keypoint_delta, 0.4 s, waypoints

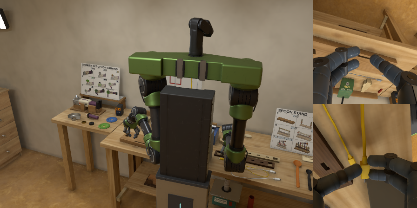R 458 1117 1594, -14 99 -2, -62 -10 -78, 7, tips 0 -12 128, 12 12 130, -12 12 130. L -166 993 1655, 7 95 30, -98 0 22, 15, tips 0 17 145, 12 -16 146, -12 -16 146. Base. Camera 2030, 0 42 91, 100 0 0

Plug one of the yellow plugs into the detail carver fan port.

R513493545483498489485496508t500505498i500493496m500493496 L500500500496500501504500499t500500500i500500500m500500500 B500500500
